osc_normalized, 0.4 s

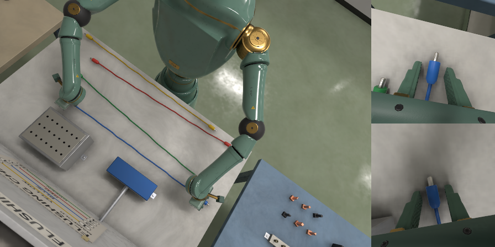R 561 -286 875, 1 -43 -90, -100 -1 -1, 38. L 558 482 875, 0 44 -90, 100 0 0, 38. Base. Camera 723 237 1921, -37 -3 -93, -56 80 20

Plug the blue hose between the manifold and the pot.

[0.002, -0.001, -0.004, 0.000, 0.000, -0.014, 1.00, 0.000, 0.000, 0.000, 0.000, 0.000, 0.000, 1.00, 0.000, 0.000, 0.000]
